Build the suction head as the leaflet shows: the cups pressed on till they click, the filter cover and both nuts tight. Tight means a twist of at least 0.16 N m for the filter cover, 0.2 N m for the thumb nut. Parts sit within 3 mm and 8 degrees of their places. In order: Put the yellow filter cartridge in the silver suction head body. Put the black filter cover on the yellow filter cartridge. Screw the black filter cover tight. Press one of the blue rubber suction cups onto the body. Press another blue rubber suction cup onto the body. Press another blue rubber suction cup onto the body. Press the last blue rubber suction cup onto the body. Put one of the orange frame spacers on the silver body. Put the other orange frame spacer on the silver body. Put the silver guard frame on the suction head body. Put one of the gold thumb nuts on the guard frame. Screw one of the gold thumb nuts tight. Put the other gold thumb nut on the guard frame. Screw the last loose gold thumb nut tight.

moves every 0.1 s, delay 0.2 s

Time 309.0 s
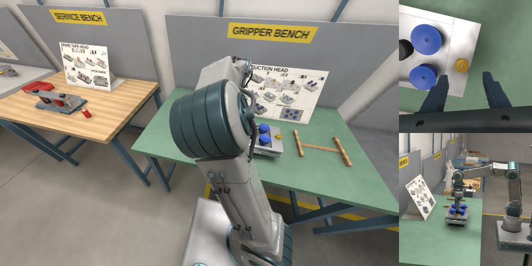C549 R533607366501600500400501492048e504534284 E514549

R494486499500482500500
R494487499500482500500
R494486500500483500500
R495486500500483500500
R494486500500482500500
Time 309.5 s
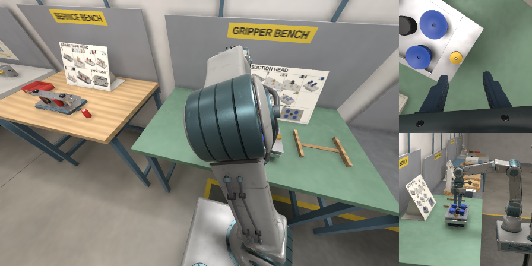C549 R530599366501600501408501460048e509530281 E514549

R495486500500482500500
R495486501500483500500
R495486501500483500500
R494486500500482500500
R494486500500482500500
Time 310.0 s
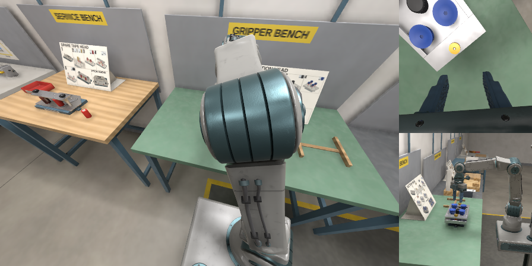C549 R527591366501600501426502433048e514528279 E514549

R494487500499483500500
R496490501499487500500
R497493500500492500500
R499497500500496500500
hold
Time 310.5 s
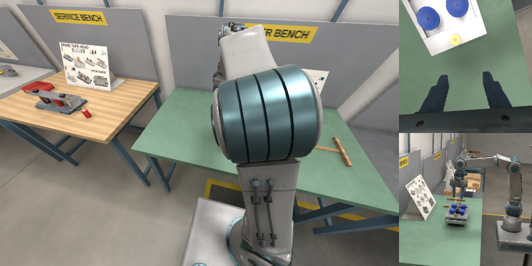C549 R524585366501600501448501414048e517527279 E514549

hold
hold
hold
hold
hold
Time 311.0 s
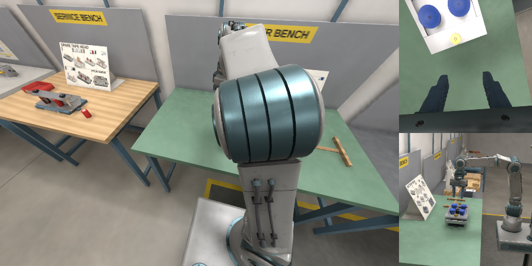C549 R524585366501600501450501413048e517527279 E514549

hold
hold
hold
hold
hold
